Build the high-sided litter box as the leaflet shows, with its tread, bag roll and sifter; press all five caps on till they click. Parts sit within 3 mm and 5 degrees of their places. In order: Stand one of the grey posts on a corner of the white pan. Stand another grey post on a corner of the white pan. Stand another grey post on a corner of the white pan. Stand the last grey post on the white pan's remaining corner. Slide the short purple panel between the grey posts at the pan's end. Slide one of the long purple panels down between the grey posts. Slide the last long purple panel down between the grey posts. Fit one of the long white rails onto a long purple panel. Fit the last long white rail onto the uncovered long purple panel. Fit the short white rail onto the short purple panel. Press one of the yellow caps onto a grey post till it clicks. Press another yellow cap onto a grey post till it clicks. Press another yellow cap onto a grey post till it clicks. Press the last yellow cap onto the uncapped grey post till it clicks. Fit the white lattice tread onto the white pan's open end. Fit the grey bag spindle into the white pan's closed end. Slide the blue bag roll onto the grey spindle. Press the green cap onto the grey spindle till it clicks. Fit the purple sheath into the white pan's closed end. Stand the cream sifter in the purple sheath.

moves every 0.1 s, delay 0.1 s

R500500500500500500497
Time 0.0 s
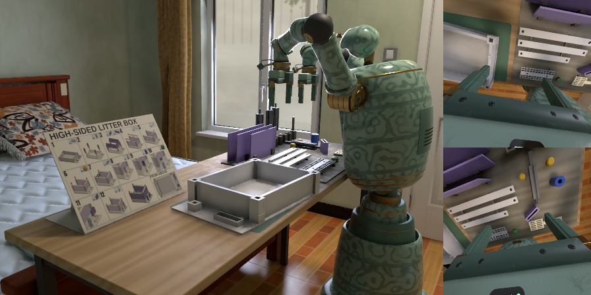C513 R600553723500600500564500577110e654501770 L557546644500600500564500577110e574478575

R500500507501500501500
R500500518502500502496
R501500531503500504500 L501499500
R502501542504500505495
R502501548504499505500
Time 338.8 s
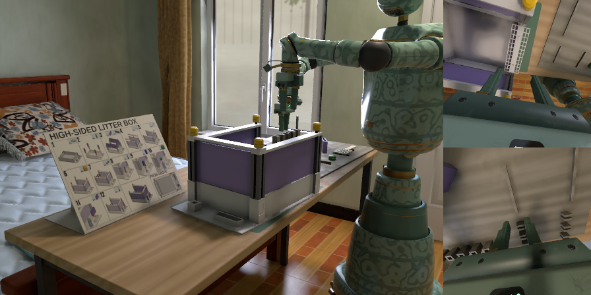C513 R573586717499600500436499423030e613506773 L560544606499600500565501576057e612498557

L529479470500500499497
L533485466
L535489466500500499497
L533491468
L529492471
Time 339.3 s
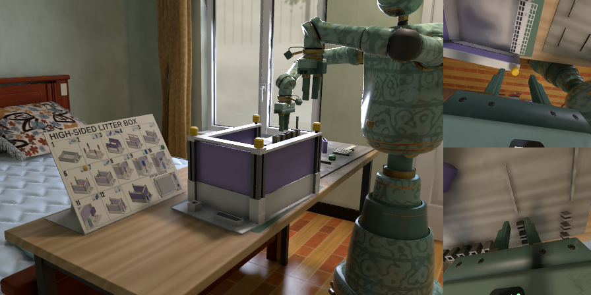C513 R573586717499600500436499423030e613506773 L576534589499600500565501576051e625491540

L522493478
L515494485
L508497492
L503499497
hold
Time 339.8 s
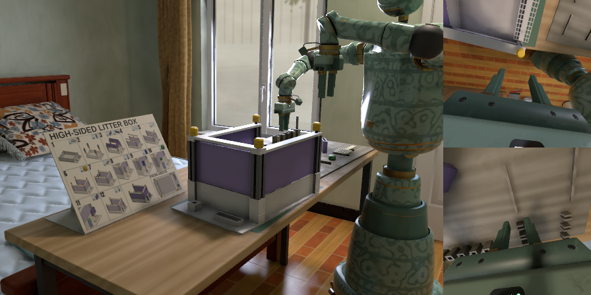C513 R573586717499600500436499423030e613506773 L585531580499600500565501576051e636489531

hold
R501506500
R502513501500500500504
R502518501
R502521501500499500497
R502524501
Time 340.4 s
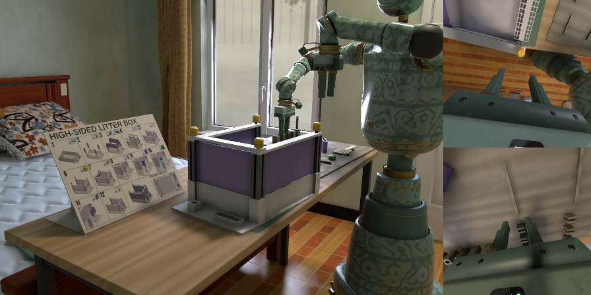C513 R574591717499600500436499423034e612508772 L585531580500600500565500576051e636489531

R503525501
R502525501
R500525500500499500500
R499523499
R499520500
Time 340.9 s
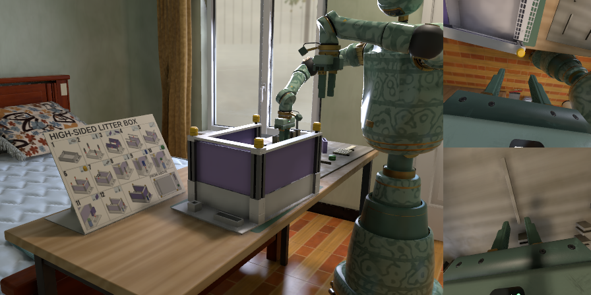C513 R574605718500600500437500422031e611515769 L585531580500600500565500576051e636489531

R500515501
R500510501
R500505500
hold
hold
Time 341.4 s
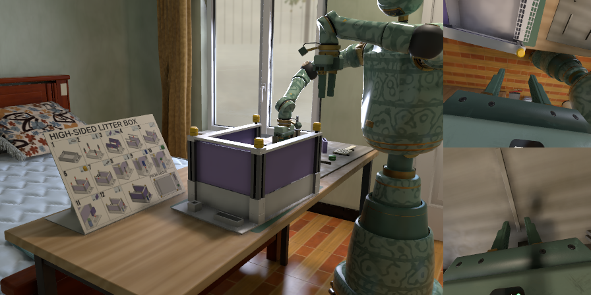C513 R574613718500600500437500422031e610519767 L585531580500600500565500576051e636489531

R500501500500500500495
R500503501
hold
hold
R501499500500500501474
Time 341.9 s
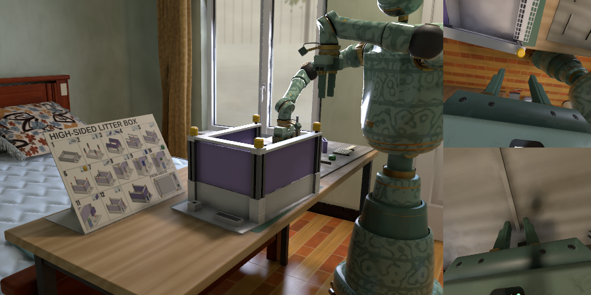C513 R574614718500600500437500422026e610520767 L585532580500600500565500576051e636489531

hold
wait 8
R500500498
R500499496
R500499494500499500500
R500499492
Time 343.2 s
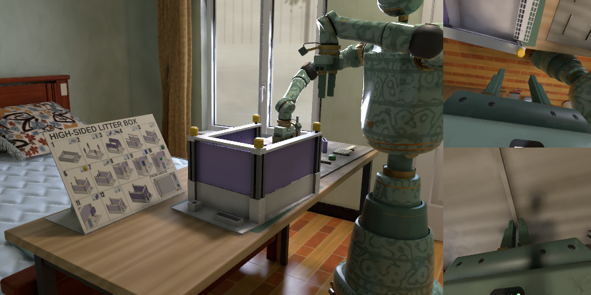C513 R574614718499600500437499422008e610520766 L585531580500600500565500576051e636489531

R500499492
R500499492499499500500
R500499493499498500500
R499499492
R499499492
